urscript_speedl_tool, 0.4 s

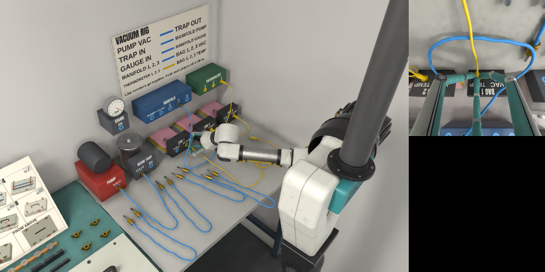R -59 1061 1192, -51 68 53, -86 -37 -36, 5, tips 0 -12 199, 9 7 200, -4 2 198. Base. Camera 1101, 0 64 77, 100 0 0

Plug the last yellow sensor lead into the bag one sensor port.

speedl(in_tool([-0.006, 0.004, 0.007, 0.00, 0.00, 0.00]), a=5)
rq_move(255)
set_thumb([0.000, 0.000, 0.000])
set_index([0.000, 0.000, 0.000])
set_middle([0.000, 0.000, 0.000])
set_base([0.000, 0.000, 0.000])
